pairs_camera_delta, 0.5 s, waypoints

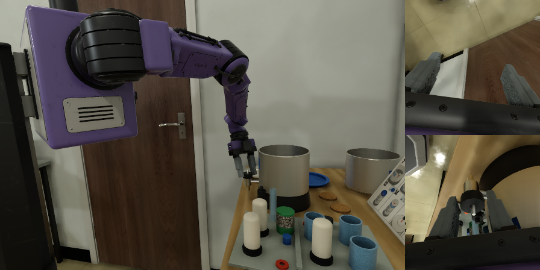R 167 141 862, 18 97 -16, 93 -11 34, 43. L -339 -80 1057, 5 98 17, -63 -10 77, 94. Base. Camera 398, -6 -98 -17

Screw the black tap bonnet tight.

R: position x=+0 y=-1 z=-2 rotation rx=-3.0 ry=-52.8 rz=-9.3 | base forward=+0 left=+0 turn_left=+0.0
